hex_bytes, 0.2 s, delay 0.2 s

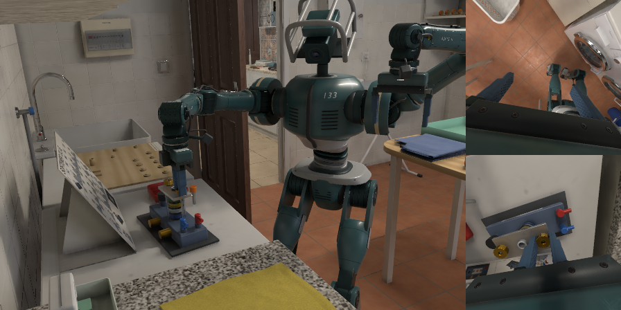R -162 415 1018, 0 100 0, 45 0 -89, 24. L 417 254 1024, 0 100 0, -85 0 53, 110. Base. Camera 1411, -1 30 95, 100 5 0

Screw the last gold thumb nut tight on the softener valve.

8008008008017FDDC4DFB800800800800800800000800800800
